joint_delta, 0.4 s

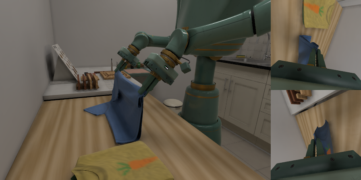R joints -2 -3 -16 95 148 66 87, 447 -127 180, 63 3 -78, -78 -5 -63, 6. L joints 18 45 -59 102 18 -64 -2, 428 257 178, 63 4 -77, 77 4 64, 4. Torso joints 581. Base. Camera 600 772 347, -26 -92 -29, -96 27 2

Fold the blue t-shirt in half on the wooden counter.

R430523479484495396587501 L426488489473376548559496
